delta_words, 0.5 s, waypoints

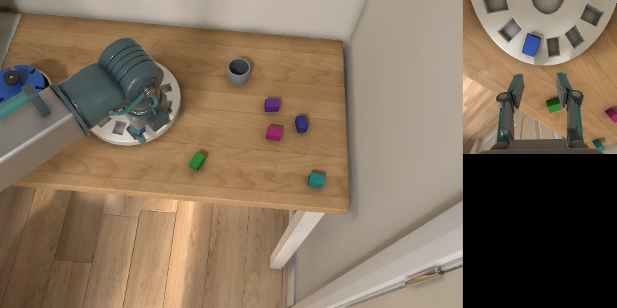R -127 727 403, -1 99 15, 74 -9 66, 48. Base. Camera 801, 3 90 43, 100 -4 0

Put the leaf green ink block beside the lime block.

R right 85 down 19 near 44 tipnear 9 ccw 14 tipright 2 B500500500
